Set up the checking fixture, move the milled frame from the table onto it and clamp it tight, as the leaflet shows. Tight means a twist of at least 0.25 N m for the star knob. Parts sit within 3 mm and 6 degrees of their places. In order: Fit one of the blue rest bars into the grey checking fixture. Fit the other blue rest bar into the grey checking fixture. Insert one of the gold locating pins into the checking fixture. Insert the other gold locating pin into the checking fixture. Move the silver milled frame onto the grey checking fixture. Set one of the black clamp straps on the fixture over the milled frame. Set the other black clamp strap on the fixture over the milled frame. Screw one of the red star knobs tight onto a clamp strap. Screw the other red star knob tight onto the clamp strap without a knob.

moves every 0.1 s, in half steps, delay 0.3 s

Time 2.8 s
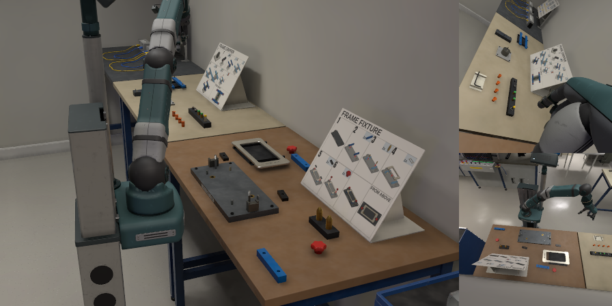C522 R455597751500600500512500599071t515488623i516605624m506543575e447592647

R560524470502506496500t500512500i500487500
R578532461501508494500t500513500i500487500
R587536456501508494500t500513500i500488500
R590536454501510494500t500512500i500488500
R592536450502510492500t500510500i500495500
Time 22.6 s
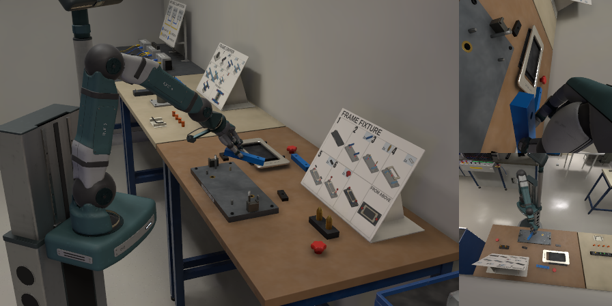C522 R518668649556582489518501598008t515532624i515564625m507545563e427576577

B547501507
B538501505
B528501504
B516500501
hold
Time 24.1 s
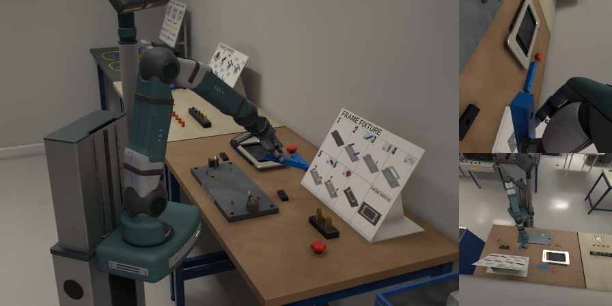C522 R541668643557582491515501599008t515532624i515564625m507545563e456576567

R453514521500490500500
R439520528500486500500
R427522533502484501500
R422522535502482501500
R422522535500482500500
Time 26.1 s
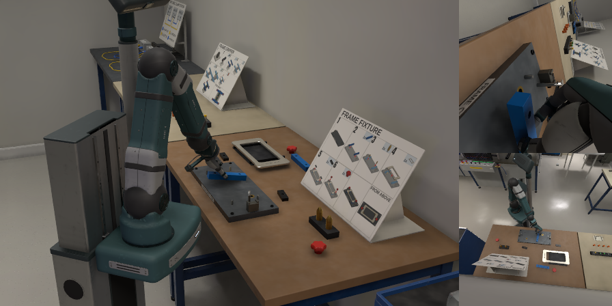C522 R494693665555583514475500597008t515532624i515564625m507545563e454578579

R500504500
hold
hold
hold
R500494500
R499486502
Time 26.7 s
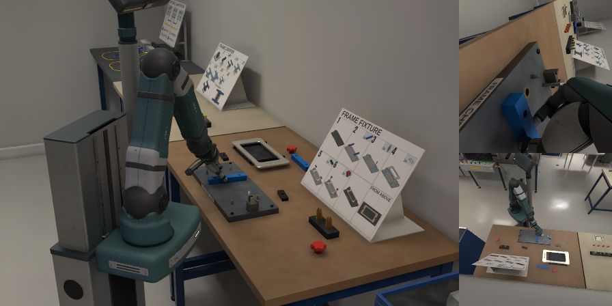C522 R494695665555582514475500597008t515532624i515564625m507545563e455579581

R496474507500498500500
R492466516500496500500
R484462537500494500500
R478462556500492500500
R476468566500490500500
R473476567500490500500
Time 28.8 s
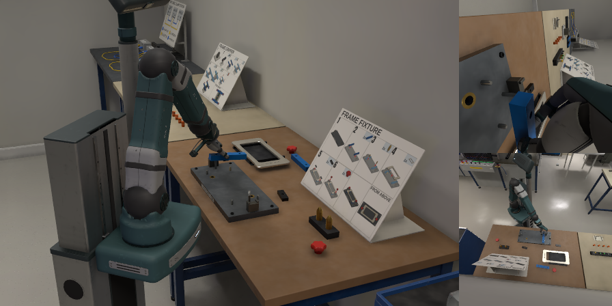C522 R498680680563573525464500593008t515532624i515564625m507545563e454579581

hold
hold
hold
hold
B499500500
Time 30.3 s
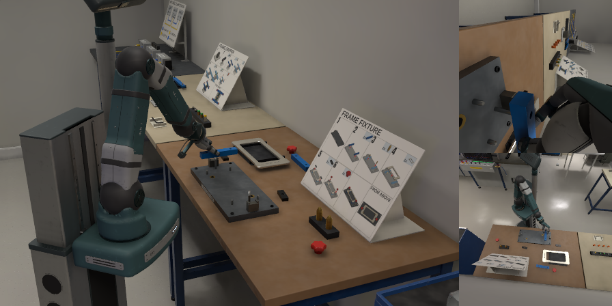C522 R488679684568568526464500593008t515532624i515564625m507545563e439579586

R500504500
R498512499
R496522498
R496530498500500500500
R496534498
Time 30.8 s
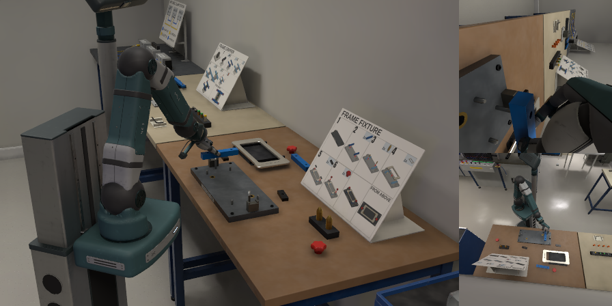C522 R487681684568568526464500593008t515532624i515564625m507545563e440579587

R496534500
R497532501500500500500
R500528500
R500522500
R498518499
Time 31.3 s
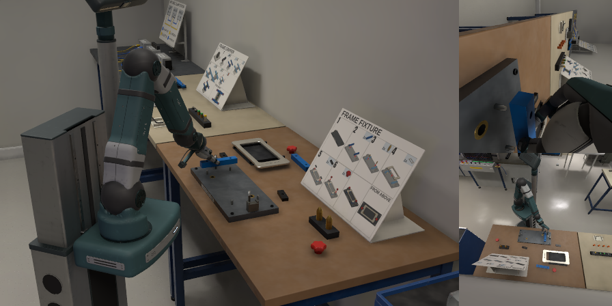C522 R487689684568569526464500593008t515532624i515564625m507545563e442582593

R498516499
R498514499
R500512500
R500508500
hold
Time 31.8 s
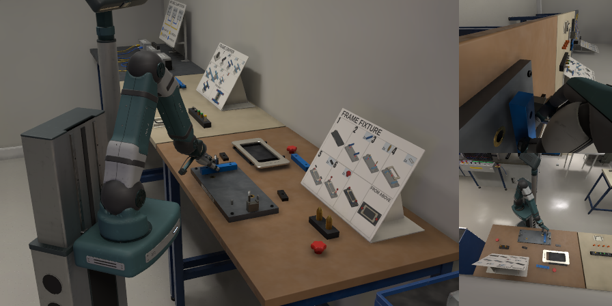C522 R486694684568569526464500593008t515532624i515564625m507545563e444584597

hold
Rt501511497i502489497
Rt501500500i500499500
Rt500498500i500502500
Rt500496500i500504500
Rt500492500i500506500m500500502
Rt500492500i500507500m500499506
Rt500495500i500503500m500500507
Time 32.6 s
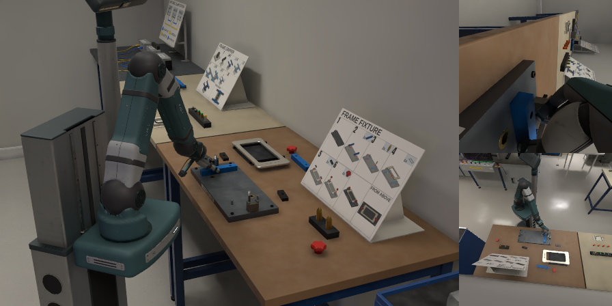C522 R486696684568569526464500593013t515528624i515568625m507545563e444584598

Rm500500506
R498498499m500500506
R495492497
R489484495500498500500
R484474492
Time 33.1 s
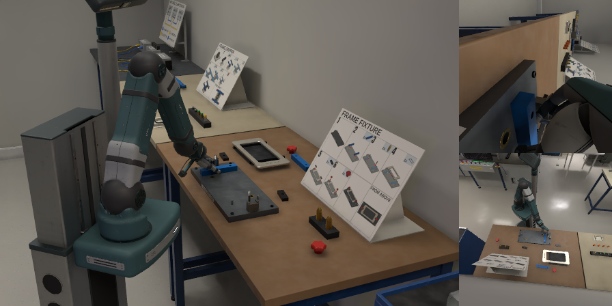C522 R486695684568569526464500593021t515522624i515572625m507544572e444584598

R487466495500500504500
R496458504502506510500
R512456517504514518500
R529458528507524526500
R546462539510532534500
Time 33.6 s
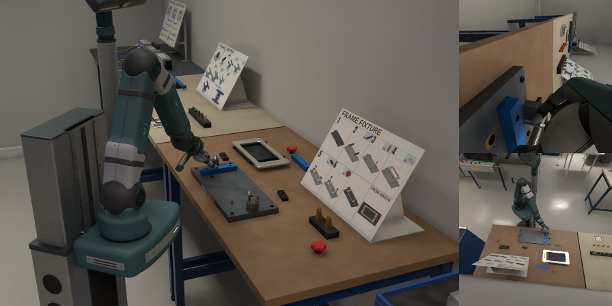C522 R484688683566571526465498594021t515522624i515572625m507544574e441581591

R556470544511536537500
R562478547512538538500
R563484548512538538500
R563488548512538538500
R564492546515538537500
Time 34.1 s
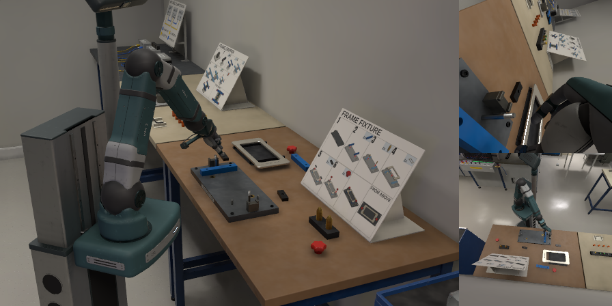C522 R497679695544588515501482598021t515522624i515572625m507544574e445583594

R563496545516538535500
R564498546515540537500
R564500546515540537500
R565502544516540535500
R563506543517540533500
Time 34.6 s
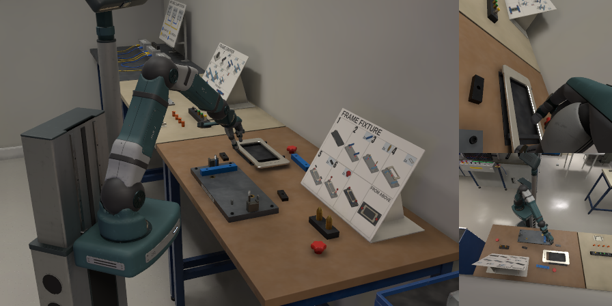C522 R513678708516597516544479587021t515522624i515572625m507544574e454591604

R563510543517540533500
R565518544517540533500
R563526543518540531500
R561536539517538529500
R553540533514532525500
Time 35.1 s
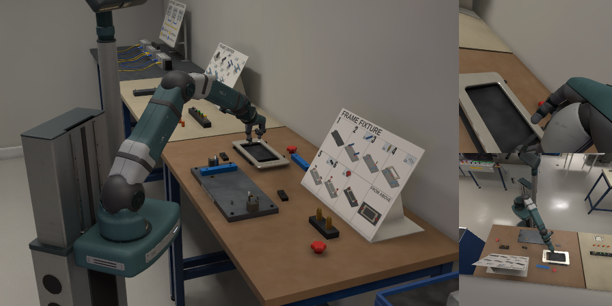C522 R527680720494596527575487564021t515522624i515572625m507544574e465605615

R540536527512526520500
R527526518509518513500
R516514508505510507500
hold
hold
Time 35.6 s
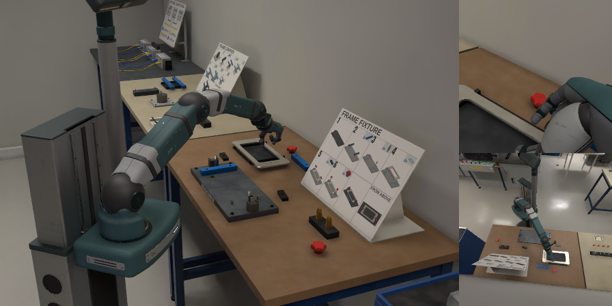C522 R539690729482589541592500540021t515522624i515572625m507544574e473622623

hold
hold
B504500496
R500500500 B516500485
B530499471
R507502495 B536499465
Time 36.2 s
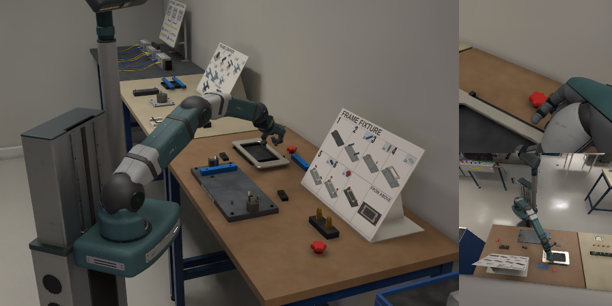C522 R542690728483589542592500538021t515522624i515572625m507544574e474623623

B530499471
B516500484
R494498504
hold
hold
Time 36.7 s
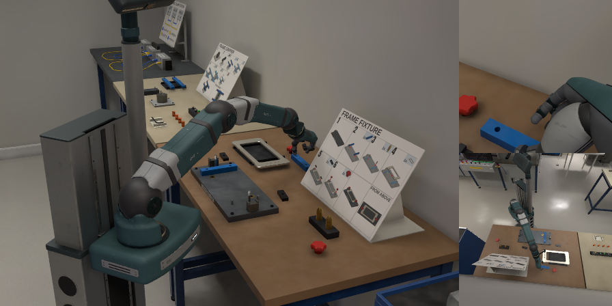C522 R570690709487589544596500529021t515522624i515572625m507544574e493623611

hold
hold
hold
hold
R500506500
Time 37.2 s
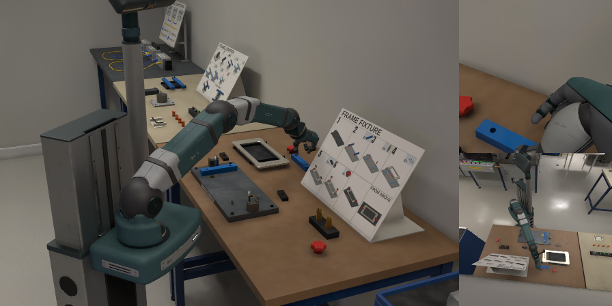C522 R569690710487589544596500530021t515522624i515572625m507544574e493623611

R500516500
R502528501
R503536499
R501536498
R500530500
R500520500
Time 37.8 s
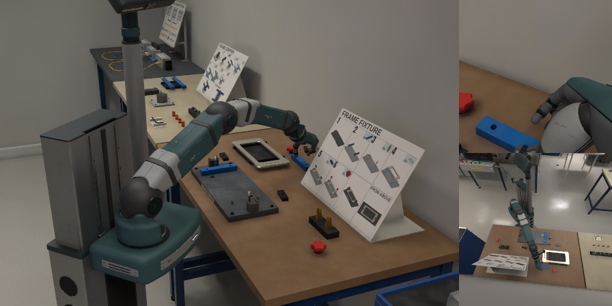C522 R569694710487589544596500530021t515522624i515572625m507544574e493625612

R500510500
hold
hold
R500500500
hold
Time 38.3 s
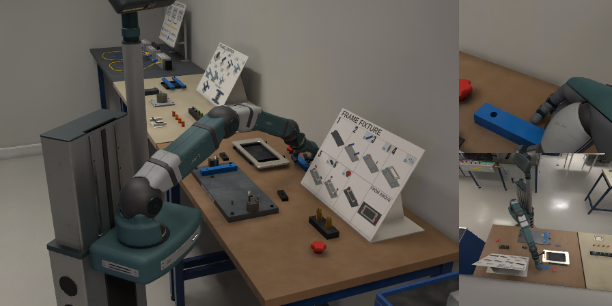C522 R569700710487589544596500530021t515522624i515572625m507544574e494627613

Rt500504500i500496500
hold
Ri500496500
Rt500503500i500496500
Rt500503500i500496500
Rt500503500i500496500
Rt500503500i500496500
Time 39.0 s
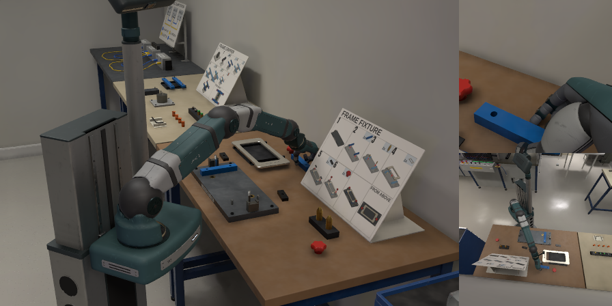C522 R569700710487589544596500530014t515526624i515567625m507544574e494627613

Rt500503500i500496500
Rt501504499i501496499
Rt501514496i502486495m500500498
Rt502524491i504476490m500500497
Rt503526490i505475489m500500497
Rt503527490i505475490m500500497
R501492498i500474489m500500497
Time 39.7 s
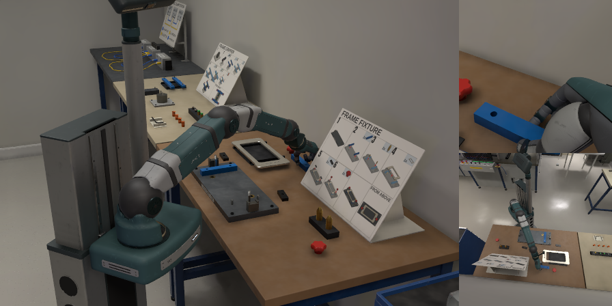C522 R569701710487589544596500530008t515530624i515563625m507544572e494627613

R498484499t505525490m500500497
R493470496t507525490i491476489m500500497
R492456494t512525490m500500497
R487444482i502474489m500500497
R476436472i505476490m500500497
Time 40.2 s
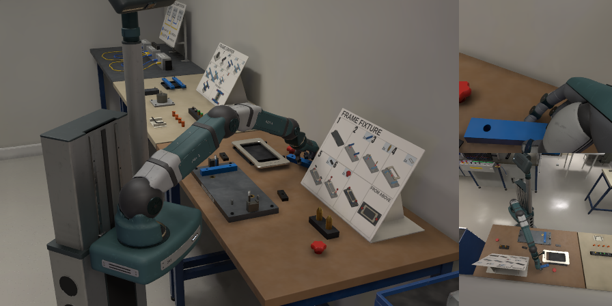C522 R569696710487589544596500529008t512530624i515563625m507544567e493625612

R463438457
R453448443t501526490i502475489m500501498
R445464432t504526490i493473487
R437482426499500502500t509524490i489473486
R436500423t514523491
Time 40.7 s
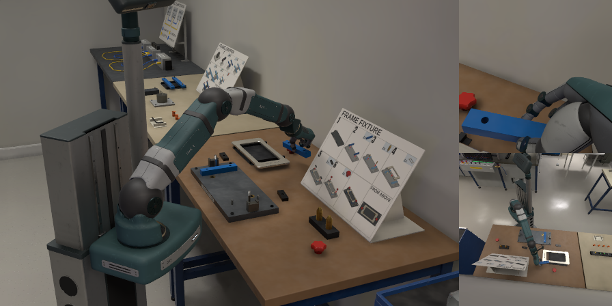C522 R560681699487589544596499529003t512534623i532560625m507545563e486607604

R438512424t515525490i501474489
R446520435499500502500
R454526448t503527489i504477490
R468524466
R481516479t495525490
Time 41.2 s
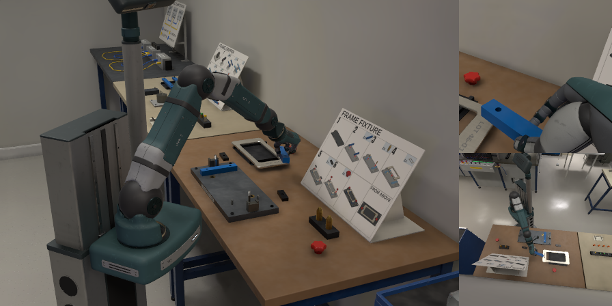C522 R545683679488589544596499528007t526531624i515562625m507545563e475591591

R491508491
hold
Rt496525491i505475490
hold
R498498499500500500500
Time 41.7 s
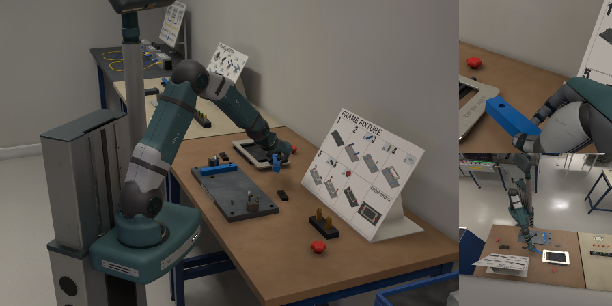C522 R541687675487589544596500528008t523531624i515563625m507545563e473589589

B497500495
B492500485
B486500474
R501498498t499525490i505474489 B481501464
B476501455
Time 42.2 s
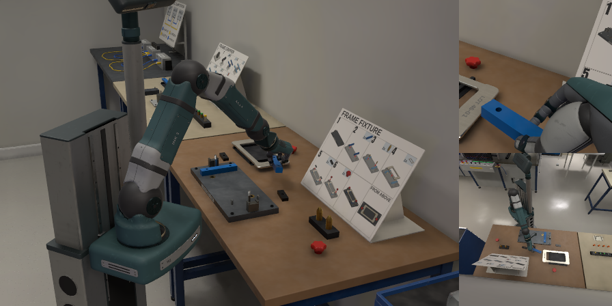C522 R542687673488589544596500526008t520531624i515563625m507545563e472589588

B471501447
B467502441
B464502433
R501500498 B462502428
R501500498 B460503424
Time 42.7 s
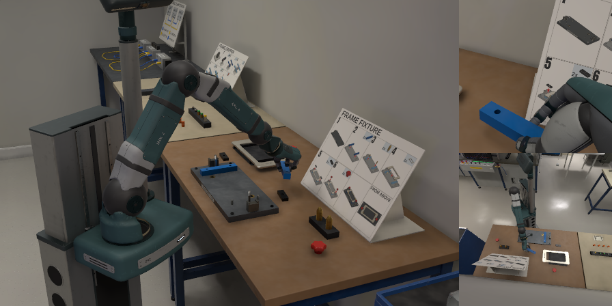C522 R549687658496589545600500508008t517531624i515563625m507545563e465589587

B458503421
B458503422
B460503423
Rt500525490 B461503424
B463503430
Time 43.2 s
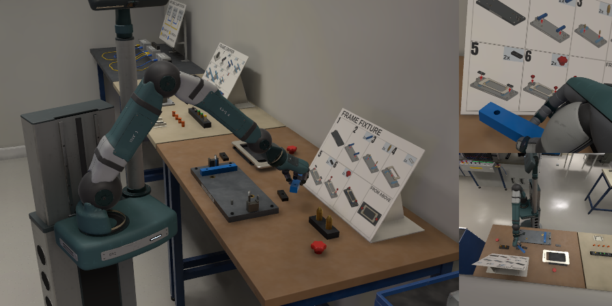C522 R554687631509589544598500479008t517531624i515563625m507545563e453589588

B465502436
R500498500 B469502443
B474502450
B478501459
R500498500 B483501469
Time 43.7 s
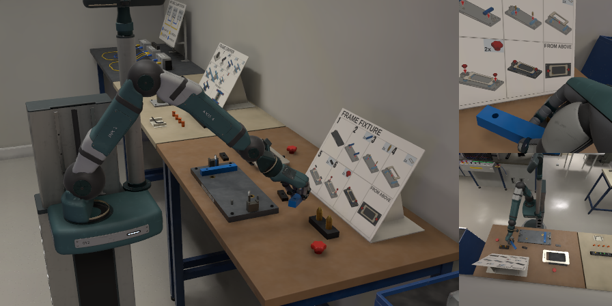C522 R551687607521589540589500455008t514531624i515563625m507545563e443589591

B489501478
R500500500 B495501489
R500500500 B497501497
B493501499
B485501501
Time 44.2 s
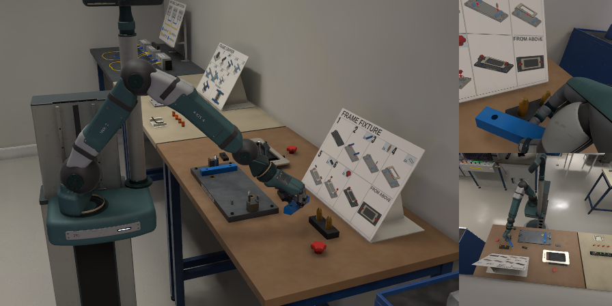C522 R548687599525589538584500446008t514531624i516563625m507545563e439589594

B477501504
B471500508
B464500511
B458500511
Rt505525490 B451500512
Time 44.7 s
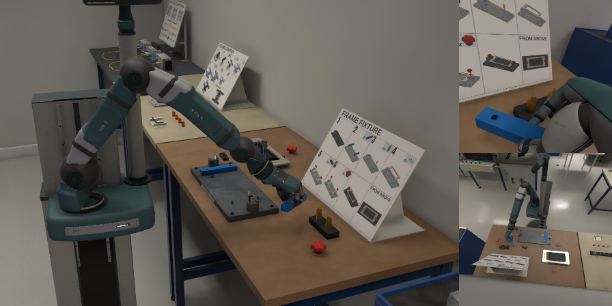C522 R546687608525589538584500446008t514531624i516563625m507545563e436589603

B446499513
B442499514
B437499513
B434499513
B432498513
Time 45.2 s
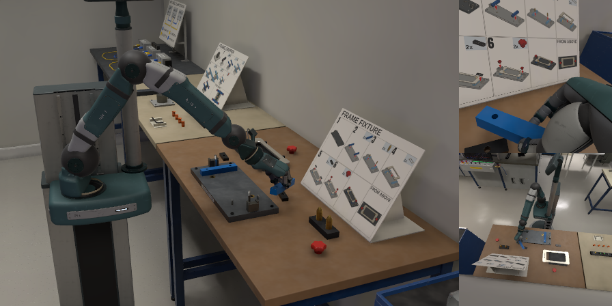C522 R539687639523589539586500448008t515531624i516563625m507545563e430589630

B430498513
B428498511
B428498511
B429498510
B430499509
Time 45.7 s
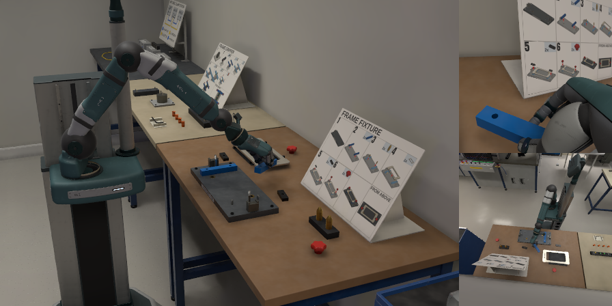C522 R528687682522589540588500452008t515531624i516563625m507545563e419589669

B431499508
B433499509
R499498502 B437499509
B441499507
B447499507
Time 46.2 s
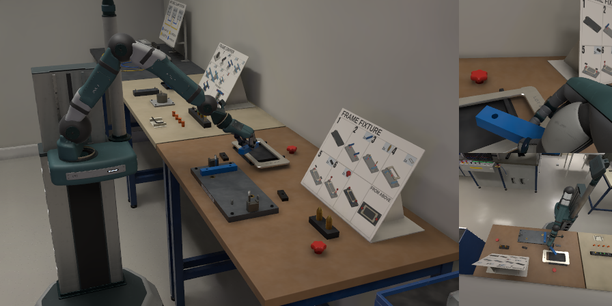C522 R513687728520589541590500456008t515531624i516563625m507545563e406589706

B451499506
B457499505
B463499504
B470499503
B476500501
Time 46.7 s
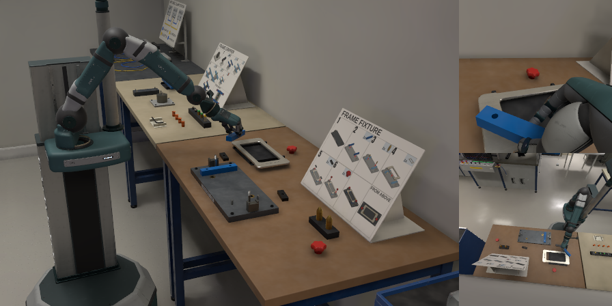C522 R503687755519589541591500459008t515531624i516563625m507545563e396589734

B484500500
B491500501
hold
hold
hold
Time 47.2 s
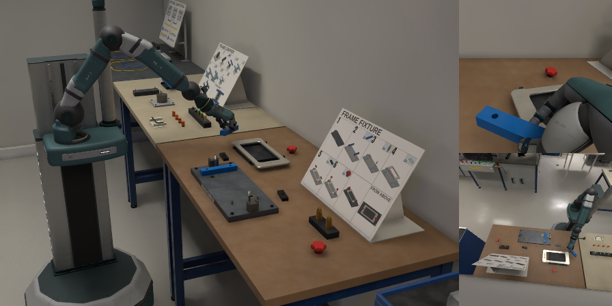C522 R499687767519589541591500459008t515531624i516563625m507545563e391589745

hold
R499498488500502500500 B500500500
R503498472498504499500
R505496451497506501500
R506496429496508500500
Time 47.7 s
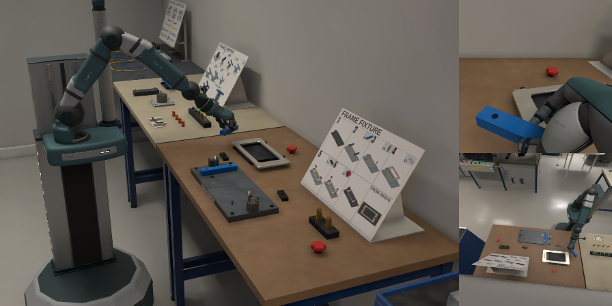C522 R499687765519589541591500458008t515531624i516563625m507545563e391589745

R507496410494510499500
R506496398494512499500
R507494392493514501500
R508496390495514502500
R508496390493514501500
